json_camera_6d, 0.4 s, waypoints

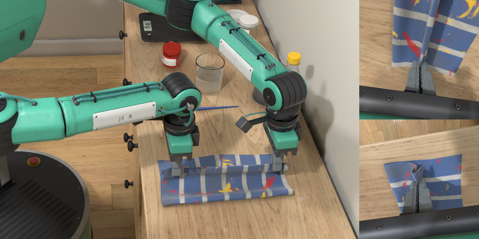R -8 112 1310, -4 79 61, -15 -61 78, 2. L 224 104 1339, 2 79 62, -15 -61 78, 2. Camera 1788, 5 -76 -65
{"right": {"position": [-0.008, 0.112, 1.310], "rotation": [-0.988, 0.057, -0.141, -0.146, -0.610, 0.779], "gripper": 0.002}, "left": {"position": [0.224, 0.104, 1.339], "rotation": [-0.989, 0.106, -0.102, -0.145, -0.610, 0.779], "gripper": 0.002}}

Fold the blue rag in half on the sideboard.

{"right": {"position": [-0.011, 0.114, 1.325], "rotation": [-0.988, 0.053, -0.143, -0.144, -0.641, 0.754], "gripper": 0.001}, "left": {"position": [0.222, 0.105, 1.353], "rotation": [-0.990, 0.097, -0.106, -0.144, -0.642, 0.753], "gripper": 0.001}}
